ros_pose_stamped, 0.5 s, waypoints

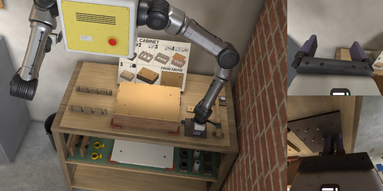R -34 -516 45, 0 0 -100, -100 0 0, 10. L 249 342 392, 97 5 -22, 3 -100 -8, 94. Base. Camera -1106 -267 1416, 69 4 -73, 11 -99 5
right_pose: {position: {x: -0.0338, y: -0.5161, z: 0.0445}, orientation: {x: -0.708, y: 0.706, z: 0.001, w: 0.002}}
right_gripper: {position: 0.0101}
left_pose: {position: {x: 0.2487, y: 0.3423, z: 0.3919}, orientation: {x: -0.780, y: 0.015, z: -0.624, w: 0.041}}
left_gripper: {position: 0.0940}
base: {forward: 0.0000, left: 0.0000, turn_left: 0.000}

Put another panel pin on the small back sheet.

right_pose: {position: {x: -0.0338, y: -0.5158, z: 0.0420}, orientation: {x: -0.708, y: 0.706, z: 0.000, w: 0.001}}
right_gripper: {position: 0.0001}
left_pose: {position: {x: 0.2486, y: 0.3422, z: 0.3918}, orientation: {x: -0.780, y: 0.015, z: -0.624, w: 0.041}}
base: {forward: 0.0000, left: 0.0001, turn_left: 0.000}
